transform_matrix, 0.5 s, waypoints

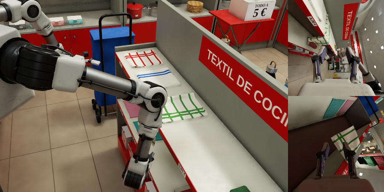R 386 -446 792, 93 18 -33, 3 84 55, 42. L 584 -75 1010, 9 -99 -5, -13 -6 99, 60. Camera -372 -755 1686, 74 33 -59, 43 -90 3
right matrix: -0.370 0.032 0.928 0.386 0.519 0.836 0.178 -0.446 -0.771 0.547 -0.326 0.792; gripper: 0.042
left matrix: 0.988 -0.131 0.087 0.584 0.079 -0.064 -0.995 -0.075 0.136 0.989 -0.053 1.010; gripper: 0.060

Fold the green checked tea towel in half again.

right matrix: -0.236 -0.196 0.952 0.421 0.209 0.946 0.247 -0.446 -0.949 0.257 -0.182 0.782
